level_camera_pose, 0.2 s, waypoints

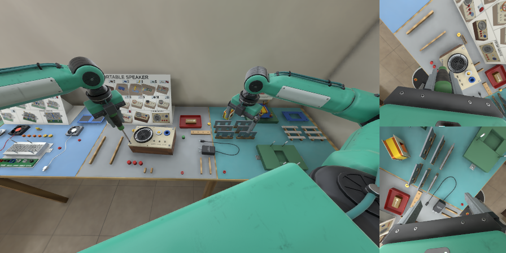R 222 426 397, 0 100 0, 64 0 -77, 110. L -300 381 359, -3 100 3, 72 0 70, 29. Base. Head -20 49. Camera 611, 0 75 66, 100 0 0
R556607349500600500564500423110 L425595340497600503572500570029 B500500500 E500500

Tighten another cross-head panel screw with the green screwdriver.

L425595339496600501529500596000
